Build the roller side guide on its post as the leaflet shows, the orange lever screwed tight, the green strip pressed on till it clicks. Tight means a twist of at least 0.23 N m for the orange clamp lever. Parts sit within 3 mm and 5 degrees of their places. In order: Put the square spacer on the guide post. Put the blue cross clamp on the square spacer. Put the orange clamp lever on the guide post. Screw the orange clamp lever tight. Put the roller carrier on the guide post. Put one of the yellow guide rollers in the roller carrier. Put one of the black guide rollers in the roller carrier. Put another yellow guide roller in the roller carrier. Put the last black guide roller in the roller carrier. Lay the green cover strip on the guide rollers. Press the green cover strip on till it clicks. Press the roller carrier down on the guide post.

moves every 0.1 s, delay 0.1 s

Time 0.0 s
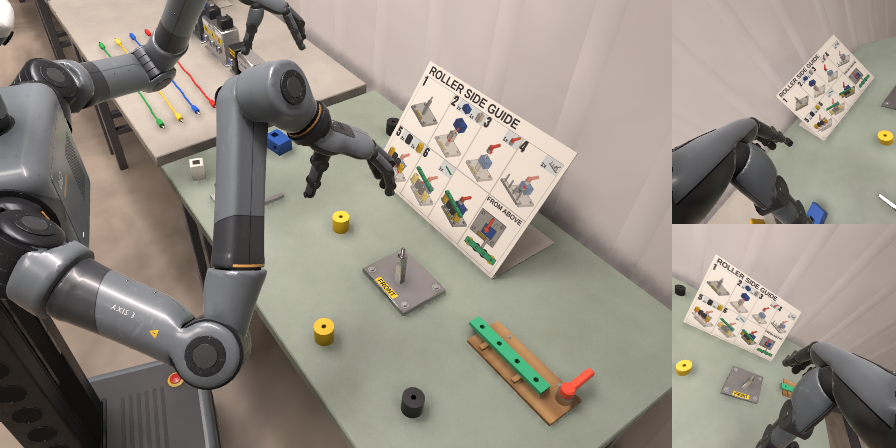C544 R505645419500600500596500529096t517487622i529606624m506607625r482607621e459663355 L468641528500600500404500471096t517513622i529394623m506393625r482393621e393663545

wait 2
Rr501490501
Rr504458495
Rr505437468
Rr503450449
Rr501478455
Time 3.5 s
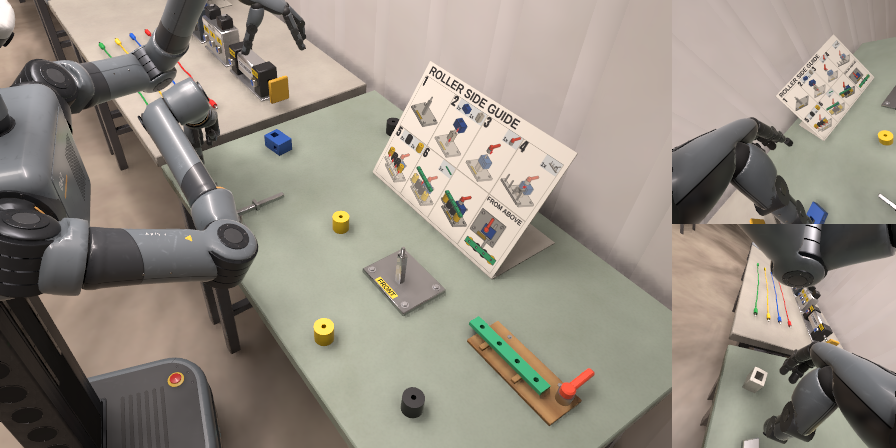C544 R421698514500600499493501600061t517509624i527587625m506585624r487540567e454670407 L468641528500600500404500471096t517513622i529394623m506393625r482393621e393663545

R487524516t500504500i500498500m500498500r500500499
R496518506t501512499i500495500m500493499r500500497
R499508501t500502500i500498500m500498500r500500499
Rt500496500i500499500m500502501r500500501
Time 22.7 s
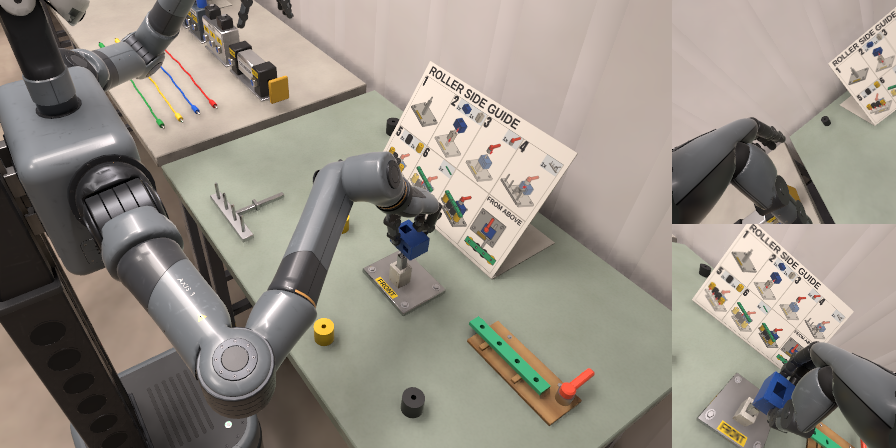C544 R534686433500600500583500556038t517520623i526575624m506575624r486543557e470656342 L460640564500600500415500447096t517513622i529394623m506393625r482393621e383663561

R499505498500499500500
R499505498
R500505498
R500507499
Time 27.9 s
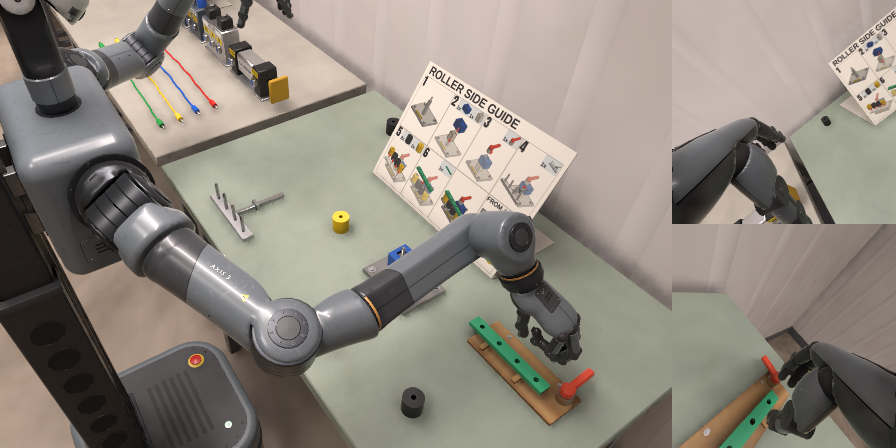C544 R587698380500600501575501434043t517518623i526577625m506577625r487540567e484662358 L460640564500600500415500447096t517513622i529394623m506393625r482393621e383663561

R524508476499519500500t499500500i500499500m500499500r500501500
R521510480499518499500t500498500m500501500r500500501
R514516487499511499500r500500501
R508519493
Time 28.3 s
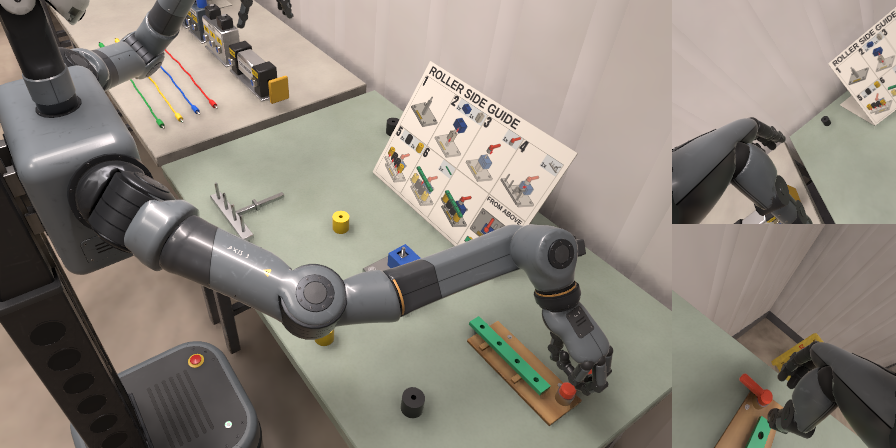C544 R596702370500600500554500416040t517519623i526576625m506576624r487540567e492661373 L460640564500600500415500447096t517513622i529394623m506393625r482393621e383663561

R504513497
R501504499500500499500
R500500499 L500500500
L500500500
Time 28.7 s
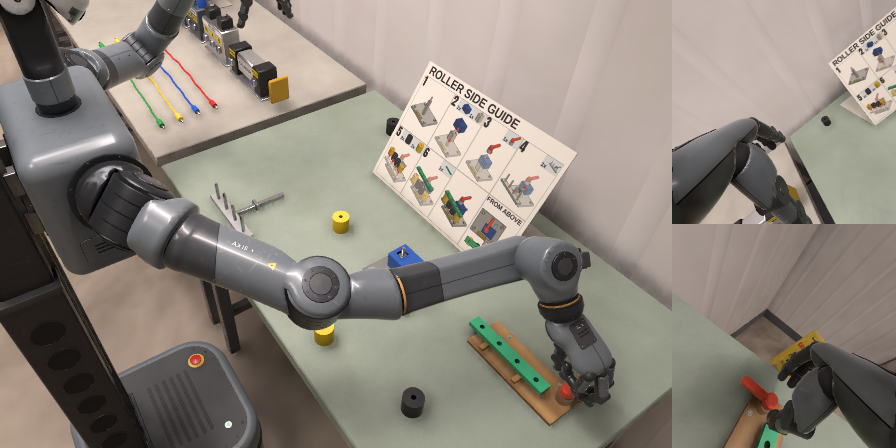C544 R598706369500600500553500415042t517518623i526576625m506576624r487540567e493662377 L460640564500600500415500447096t517513622i529394623m506393625r482393621e383663561

R500501499
R500506501
R501512502
R501515502
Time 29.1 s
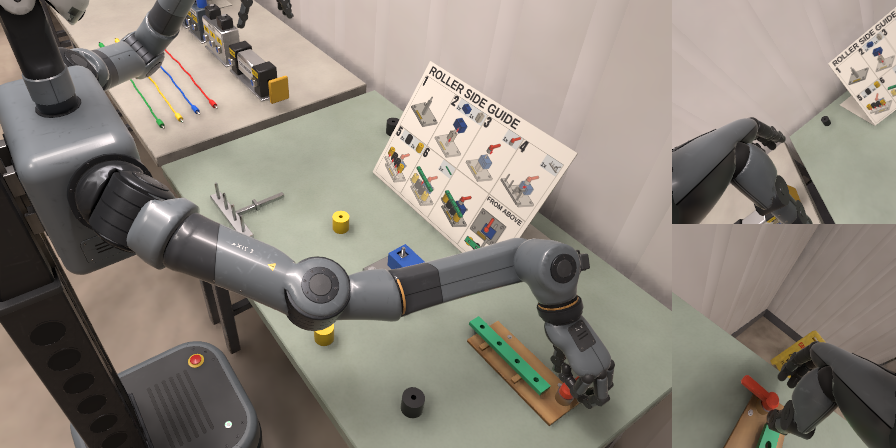C544 R598708369500600500553500415042t517518623i526576625m506576624r487540567e493662377 L460640564500600500415500447096t517513622i529394623m506393625r482393621e383663561

R501514502500499500500t500503500i500497500m500498500
R501510500t500509500i499492500m500492500
R500506500t500512500i499488500m500488500
Rt500511500i499488500m500488500
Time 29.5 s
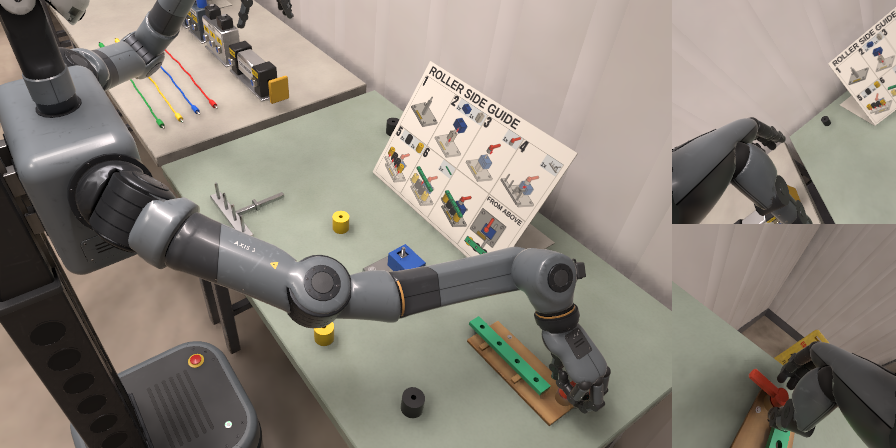C544 R598713370500600500554500416031t517523623i526571625m506571624r487540567e493664380 L460640564500600500415500447096t517513622i529394623m506393625r482393621e383663561

Rt500510500m500489500
Rt500504500i499494500m500498500
Rt501506498i500496499m500497498r500500499
Rt502516494i499492497m500493496r500500497
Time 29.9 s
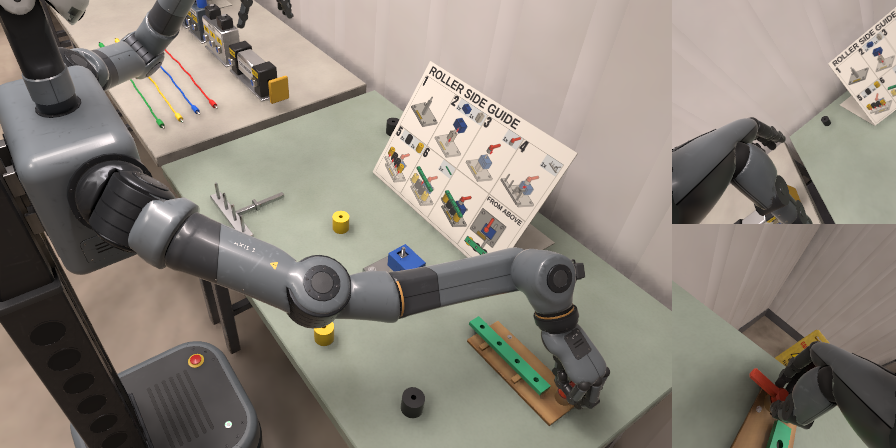C544 R598713370500600500554500416018t517529624i525563626m506564625r487540567e493664380 L460640564500600500415500447096t517513622i529394623m506393625r482393621e383663561

Rt502520492i499490495m500490495
R500498500t501516495i499492497m500493497r500500497
R500495501t501517495i499490497m500490497r500500497
R500491500r500500497
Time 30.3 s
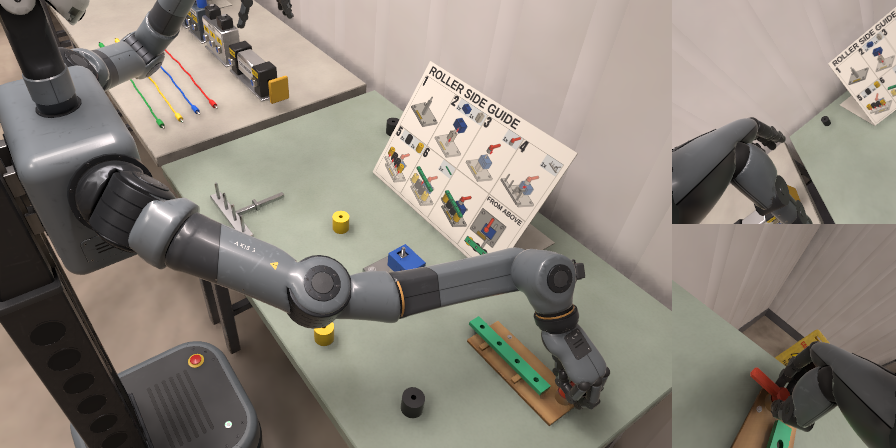C544 R598713370500600500554500416015t517531623i525562624m506563624r487540563e493664380 L460640564500600500415500447096t517513622i529394623m506393625r482393621e383663561

R500487500r500500497
R500482500
R500480500r500501497e502491495
R500487499t502519494i499490497m500490496e502493496
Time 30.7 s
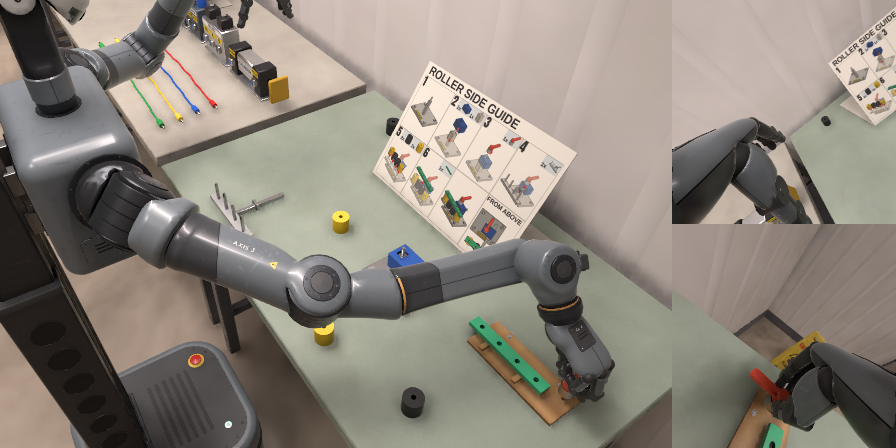C544 R598707370500600500554500416015t517530623i525561625m506562625r487540560e494662379 L460640564500600500415500447096t517513622i529394623m506393625r482393621e383663561

R500495500t502522492i499489496m500489495r500501498e501498499
R500499500t503524492i499487496m500488495r500501498e501500500
Rt503525491m500487494r500501499
R499498503500499500500r500501499
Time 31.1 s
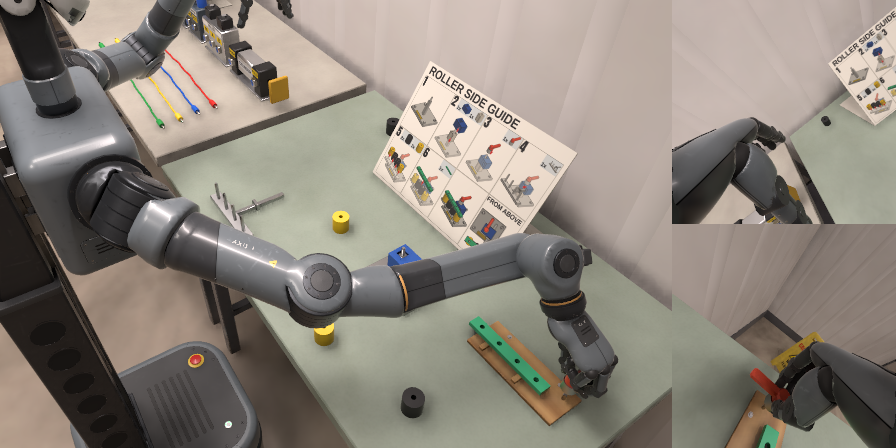C544 R599705370500600500554500416015t517530623i525561625m506562625r487542557e494661378 L460640564500600500415500447096t517513622i529394623m506393625r482393621e383663561

R494491517500494500500i499487495
R488483533500488500500
R484484545500483500500
R482488550500481500500
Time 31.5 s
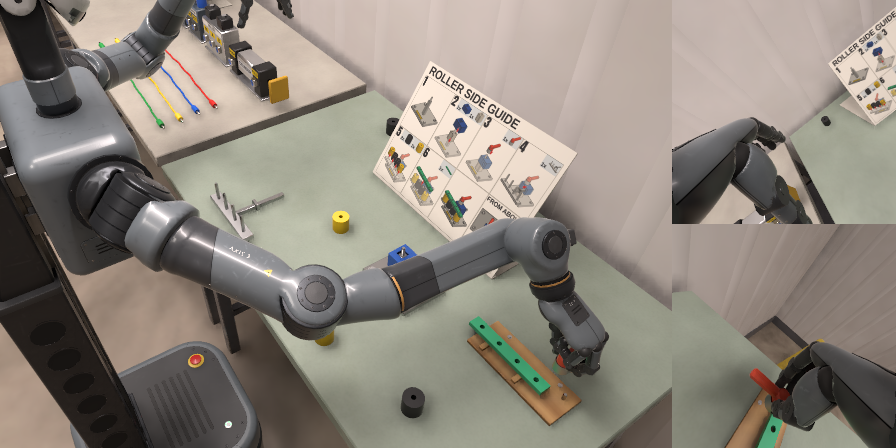C544 R595700379501600500564499423015t517530623i525561625m506562625r486543556e492662373 L460640564500600500415500447096t517513622i529394623m506393625r482393621e383663561

R482491552500481501500e495502490
R484490551500481501500
R484490550500480501500
R483491551500480501500
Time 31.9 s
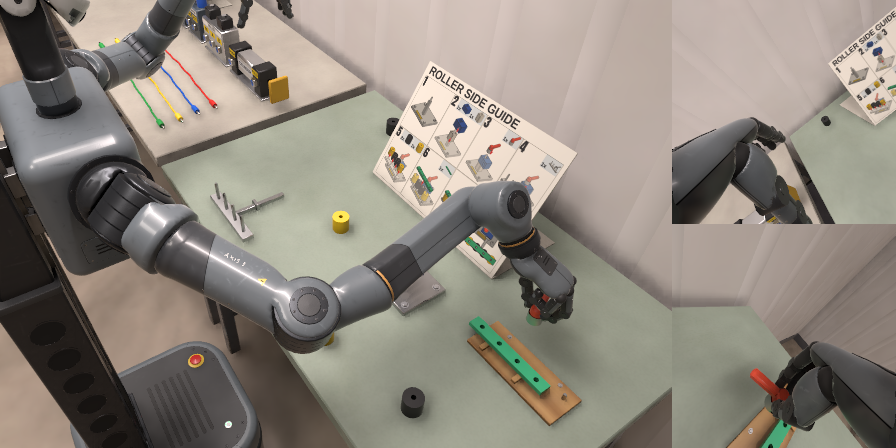C544 R588696402501600499583499444015t517530623i525561625m506562625r486543556e490663369 L460640564500600500415500447096t517513622i529394623m506393625r482393621e383663561

R484490551501480500500
R485489550501481500500
R484490550501481500500
R484491547500482500500e504498509
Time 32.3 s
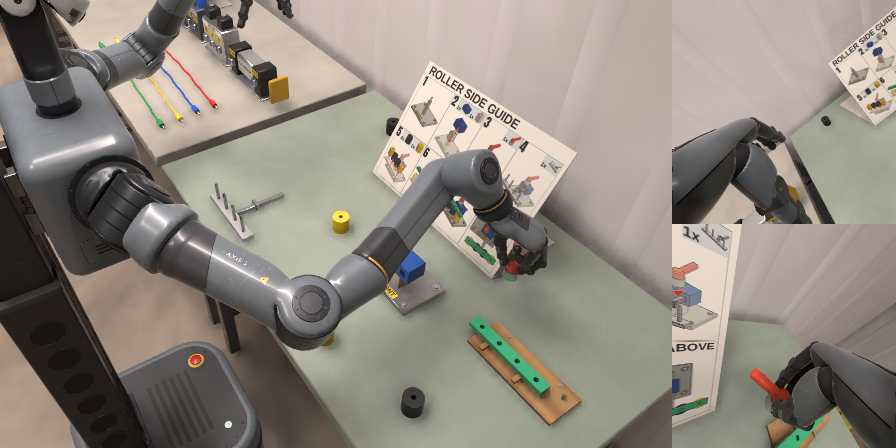C544 R581692423501600499596499471015t517530623i525561625m506562625r486543556e490665371 L460640564500600500415500447096t517513622i529394623m506393625r482393621e383663561

R490494529500488500500
hold
hold
hold
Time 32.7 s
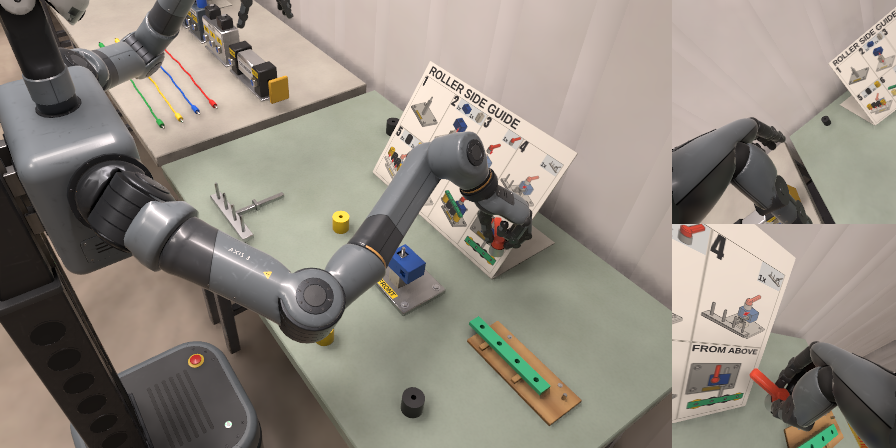C544 R578690434501600499599499485015t517530623i525561625m506562625r486543556e491664373 L460641564500600500415500447096t517513622i529394623m506393625r482393621e383663561

R500499499
R499499501 B499500499
B492500491
B478500478
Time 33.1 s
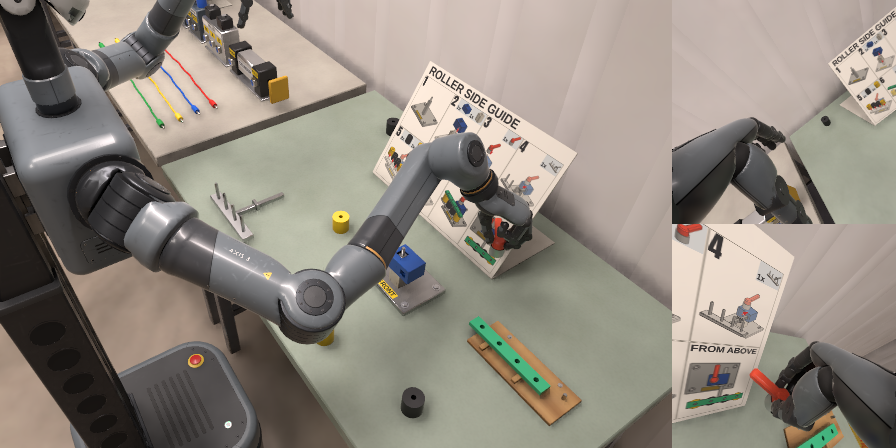C544 R577690433501600500599499485015t517530623i525561625m506562625r486543556e491664373 L460641564500600500415500447096t517513622i529394623m506393625r482393621e383663560

R498498497 B463501461
R496496493 L495496494 B451503446
B445504439
L497497496 B445504441
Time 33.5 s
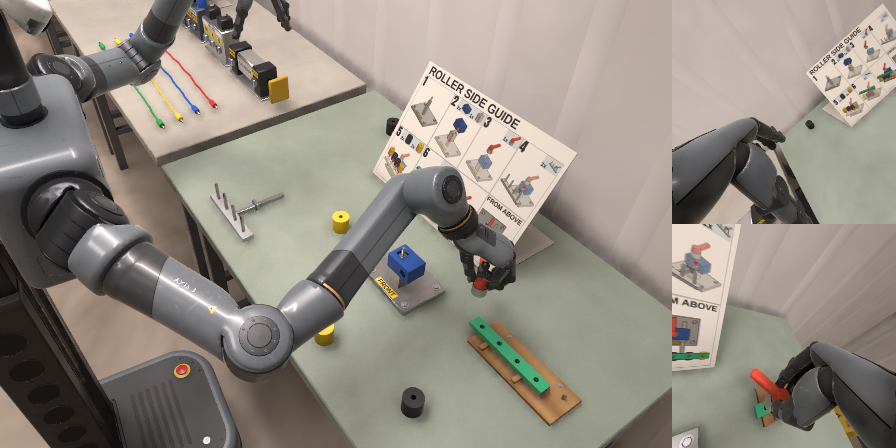C544 R562690403500600499597500474015t517530623i525561625m506562625r486543556e473664357 L459641546500600499410499457096t517513622i529394623m506393625r482393621e381663553

B450503449
B460503460
R502501504t503522492i499489496m500489495 B474502475
R502501502t502517494i499492497m500491496 L501501502 B490501491
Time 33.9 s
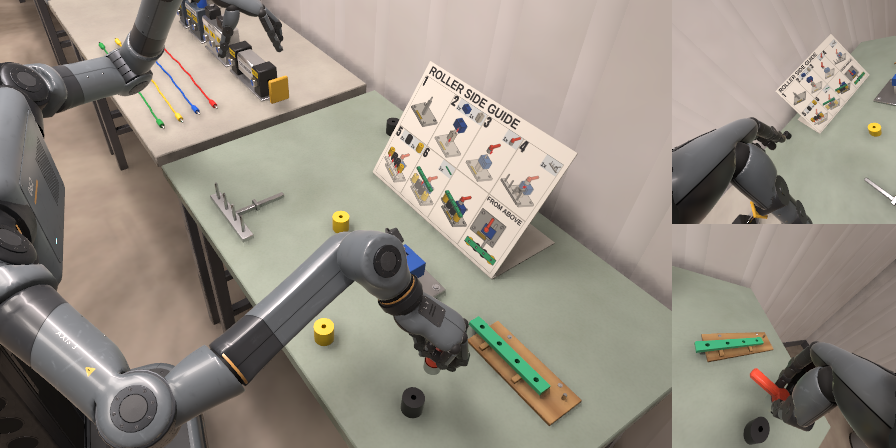C544 R537690368501600500592499461015t517530623i525561625m506562625r486543556e441664333 L456640524500600500405500470096t517513622i529394623m506393625r482393621e381663541

R503502503
L504503504
hold
hold
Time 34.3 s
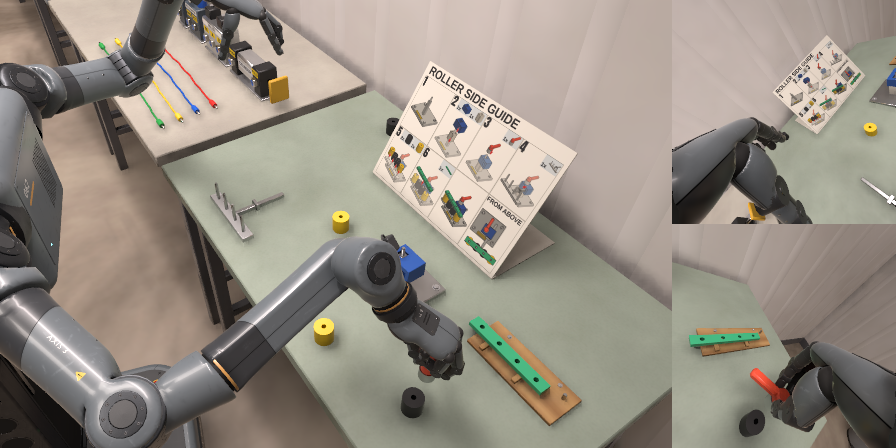C544 R537691368500600499592500460015t517530623i525561625m506562624r486543556e437664331 L456641524500600500404499470096t517513622i529394623m506393625r482393621e380663540

hold
hold
hold
R501500501
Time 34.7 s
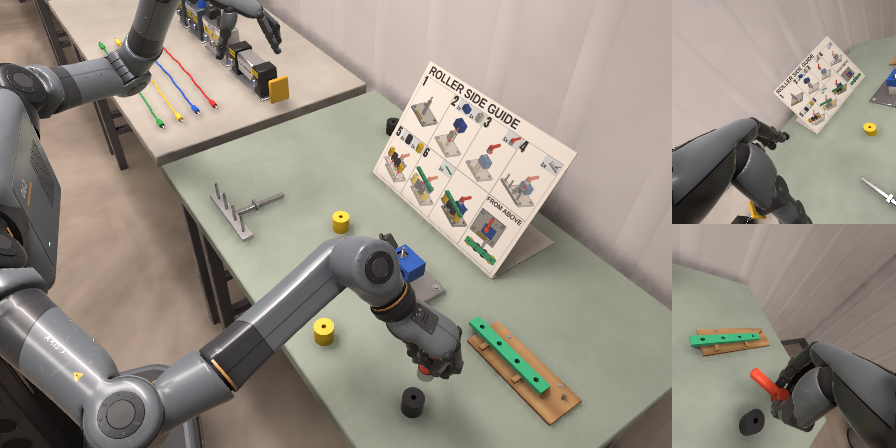C544 R537690368501600500592499460015t517530623i525561625m506562624r486543556e438664331 L455640523500600500404500470096t517513622i529394623m506393625r482393621e380663540

hold
R499498504500498500500 B500500500
R499496523500492500500
R499493543500485500500
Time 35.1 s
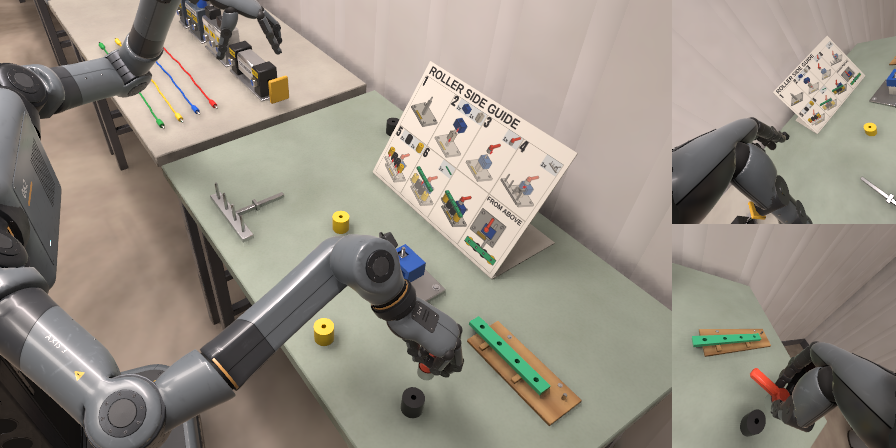C544 R537690369500600499593499463015t517530623i525561625m506562624r486543556e438664331 L455640523500600500404500470096t517513622i529394623m506393625r482393621e380663540

R498491552500482500500
R497491553500481500500t502519494i499491497m500490496
R497491551500482500500t502521493i499489497m500489495
R497491550500482500500t503524492i499488496m500488495
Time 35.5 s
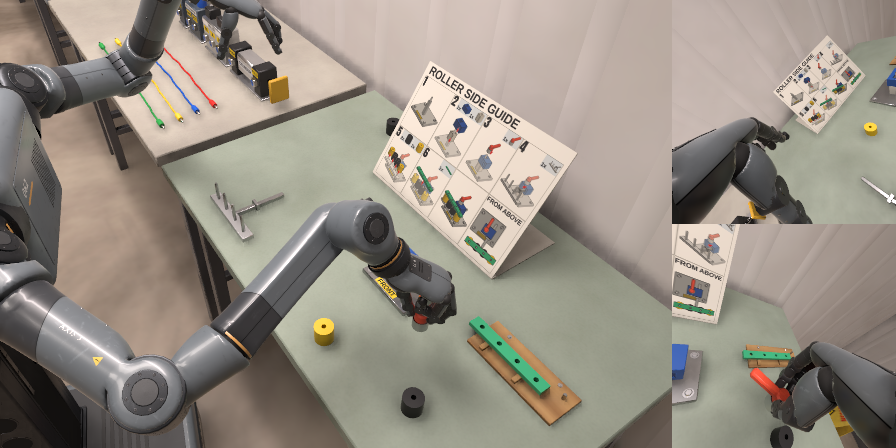C544 R536686392500600499599500489015t517530623i525561625m506562624r486543556e442664338 L455641524500600500405500470096t517513622i529394623m506393625r482393621e380663540

R498491551500482500500t503525491m500487494e513493522
R499490552500481500500
R498490550500482501500
R496490549500482501500
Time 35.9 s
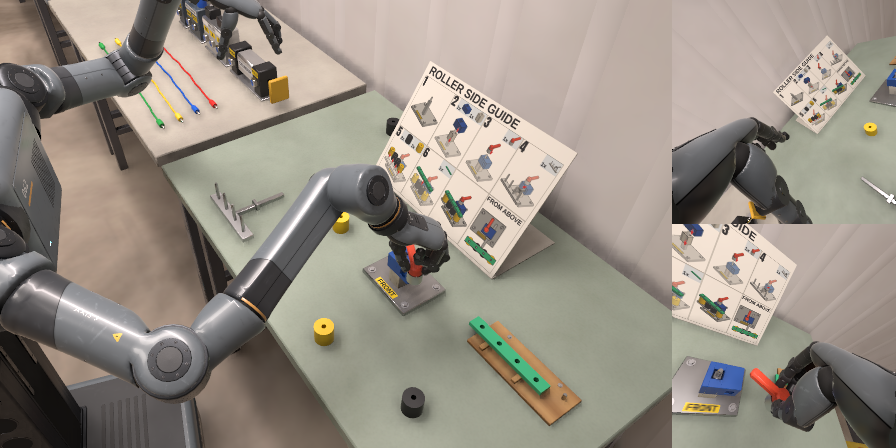C544 R535682414500600499599500516014t517531623i525561625m506562624r486543556e448662348 L455640524500600500404500470096t517513622i529394623m506393625r482393621e380663540

R495492546501482500500
R495496541501483499500t502521493i499490496m500489495
R497505528500489500500t503523492i499488496m500488495
R499513516500495500500t502521493i499490496m500489495
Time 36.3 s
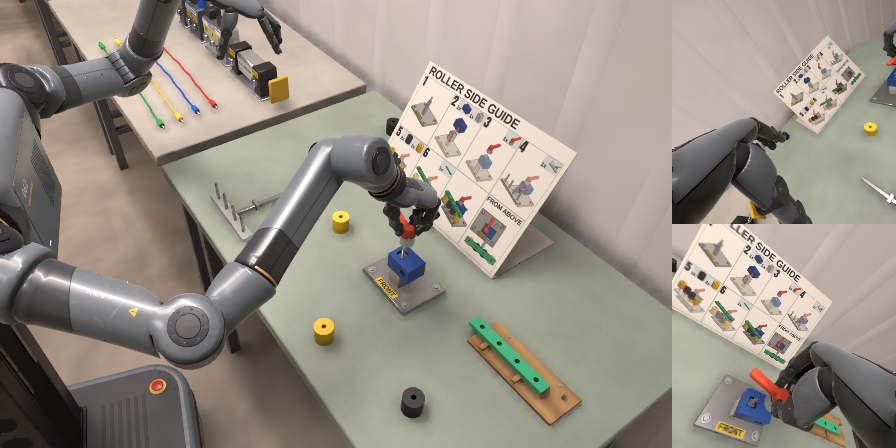C544 R533680433500600499591501541015t517530623i525561625m506562624r486543556e451660359 L455640524500600500405500470096t517513622i529394623m506393625r482393621e380663540

R500513507t502517495i499492497m500491496
R500509501
R500504499
R499502499
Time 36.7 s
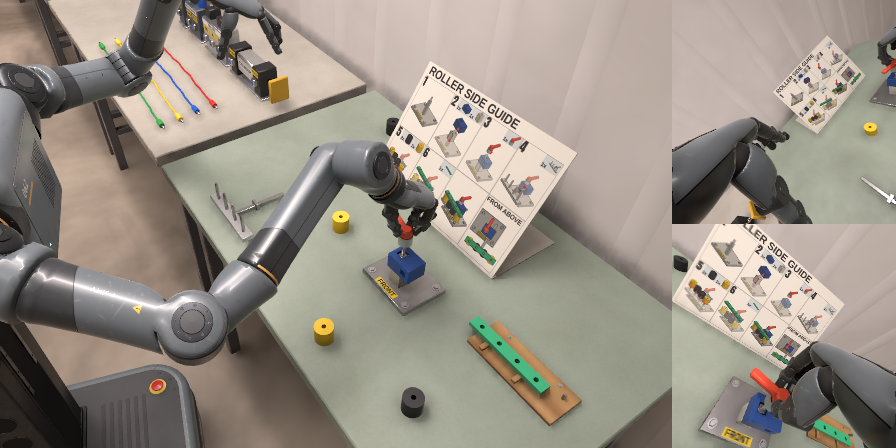C544 R533685435500600498590501543015t517530623i525561624m506562624r486543556e451661362 L455640524500600500404500470096t517513622i529394623m506393625r482393621e380663540

hold
hold
R500501499
R500505499
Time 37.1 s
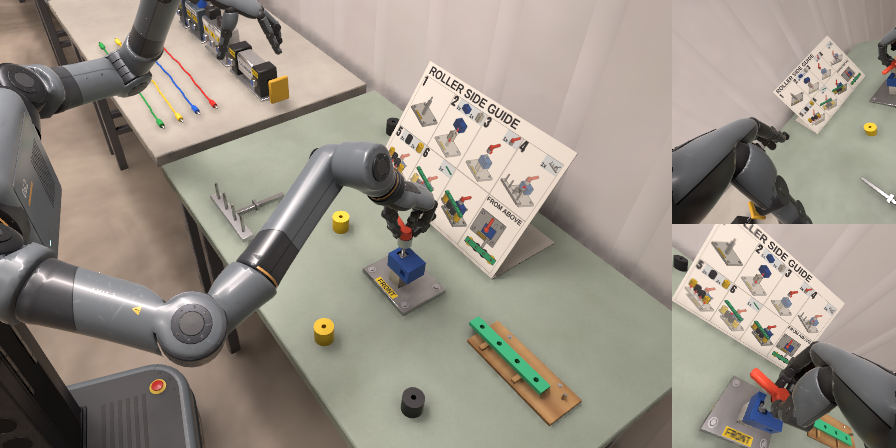C544 R533685435500600499590501543015t517530623i525561624m506562624r486543556e451662362 L455640524500600500404500470096t517513622i529394623m506393625r482393621e380663540

R499508499501500500500
R499509500
R500506500
R500505500
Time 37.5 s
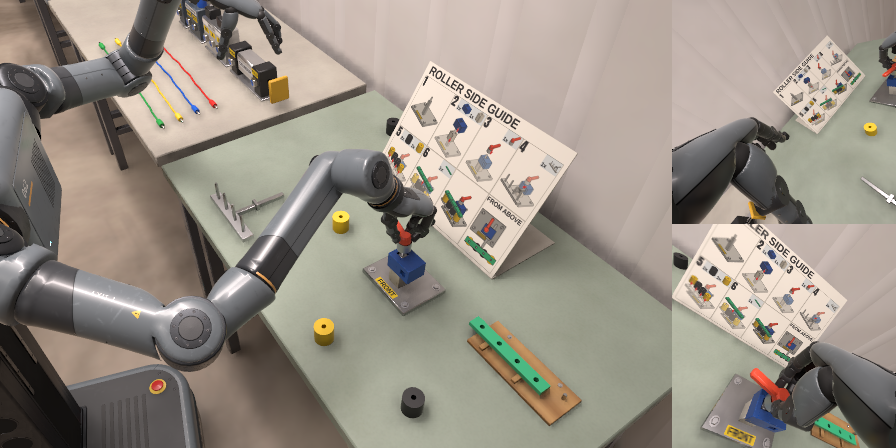C544 R533689435500600499590500543015t517530623i525561624m506562624r486543556e451663361 L455640523500600500404500470096t517513622i529394623m506393625r482393621e380663540

R500505500
R500504500
hold
hold
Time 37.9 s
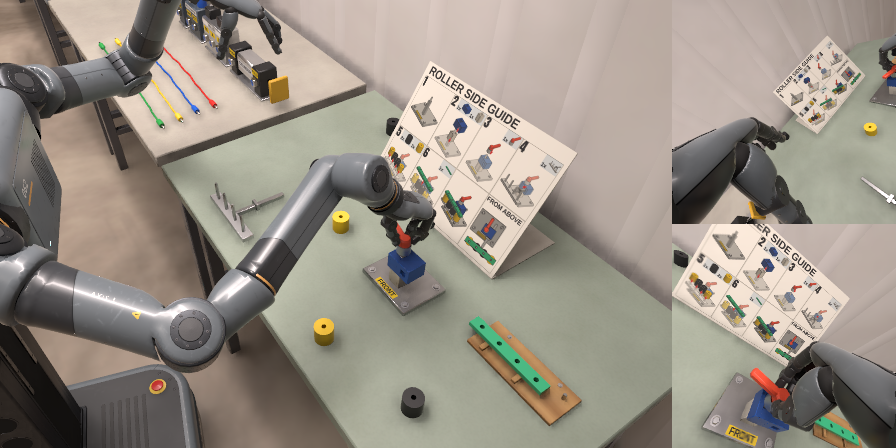C544 R533691435500600499590500543015t517530623i525561624m506562624r486543556e450664361 L455640524500600500404500470096t517513622i529394623m506393625r482393621e380663540

hold
R499501500
R499503500
R500504500
R500504500500501500500t501519494m500490496
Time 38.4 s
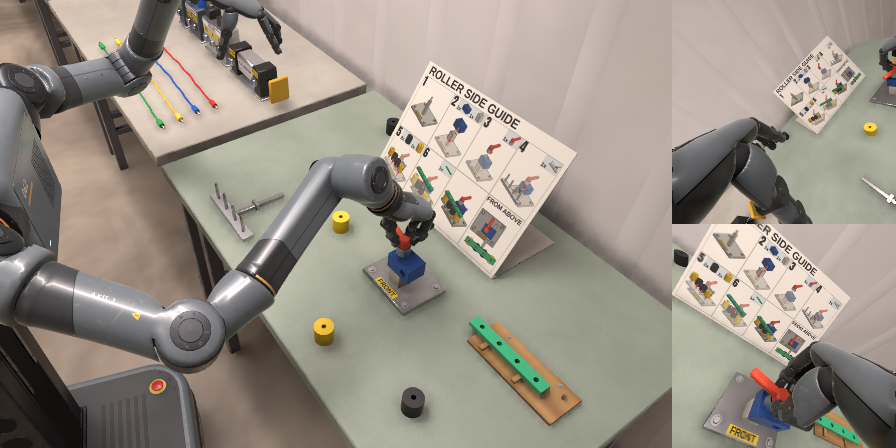C544 R533691435500600499590500543015t517530623i525561624m506562624r486543556e450665361 L455640524500600500404500470096t517513622i529394623m506393625r482393621e380663540

R500504500500507500500t502522492i499490497m500489495
R500504500500513501500t502524492i499489497m500488495
R500504500500516501500t503525491
R500504500499517500500i499488496m500487494
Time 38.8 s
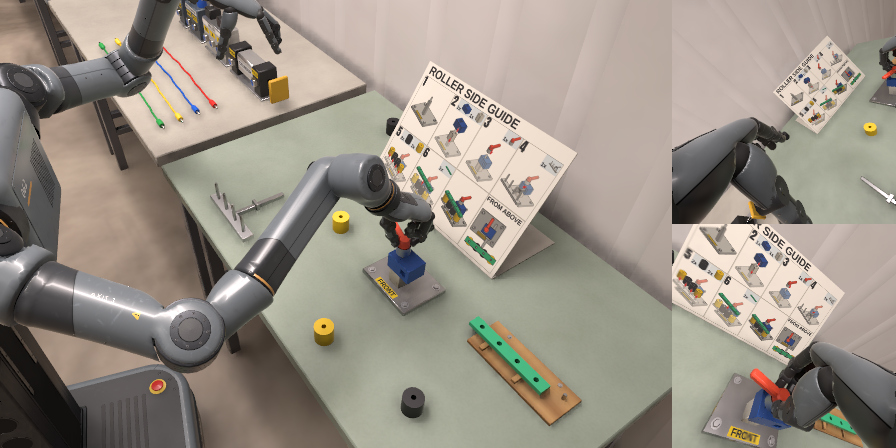C544 R533691435500600500594500534015t516530623i525561625m506562624r486543556e450665362 L455640523500600500404500470096t517513622i529394623m506393625r482393621e380663540

R500504499499518500500i499489496e501499508
R500504499500516501500t502519494i499491497m500490496
R500504499500510501500t501507498i500497499m500497499
Rt500499500i500501500m500501500
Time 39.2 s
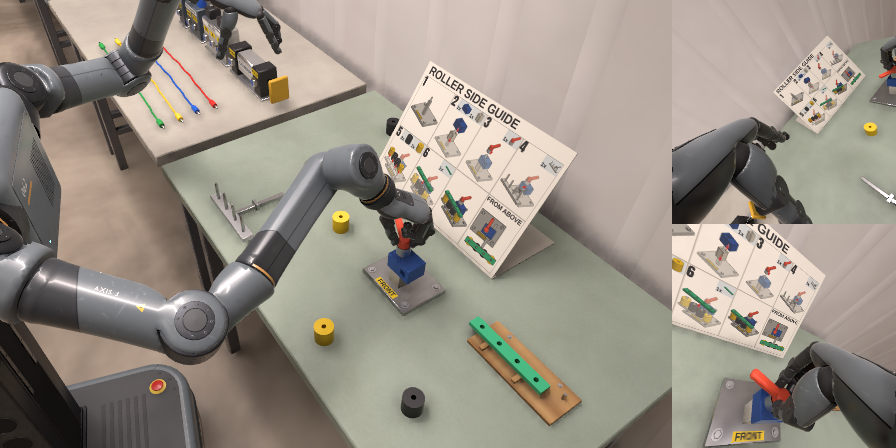C544 R533691435500600500600500510015t516530623i525560625m506562624r486543556e450665365 L455640524500600500405500470096t517513622i529394623m506393625r482393621e380662540

Rt500499500i500501500m500501500
R500503500499501500500t500498500i500502500m500501500
R499500500500500496500t500498500i500502500m500502500
R498496499501500491500t500495500i501507500m500505500r500499502
